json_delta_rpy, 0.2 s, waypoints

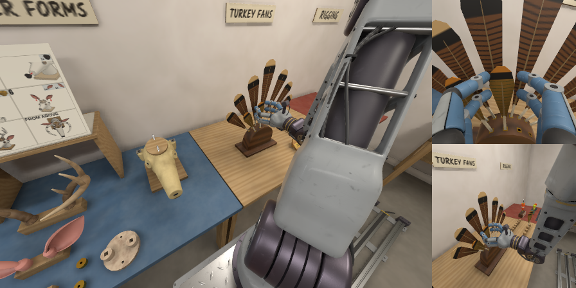R 713 -369 265, 100 -2 -3, -2 -98 19, 46, tips 19 -31 146, 18 31 147, -18 31 146, -18 -31 147. Base. Camera 276 147 590, 65 -38 -65, -51 -86 0

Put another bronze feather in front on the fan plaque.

{"arm": {"position": {"x": -2.0, "y": 0.6, "z": 0.5}, "grip": 0.39, "thumb": {"thumb_x": 0.0, "thumb_y": -0.7, "thumb_z": 0.0}, "index": {"index_x": 0.0, "index_y": 2.1, "index_z": 0.0}, "middle": {"middle_x": 0.0, "middle_y": 2.1, "middle_z": 0.0}, "ring": {"ring_x": 0.0, "ring_y": -1.2, "ring_z": 0.0}}, "base": {"forward": 0.0, "left": 0.2, "turn_left": 0.0}}
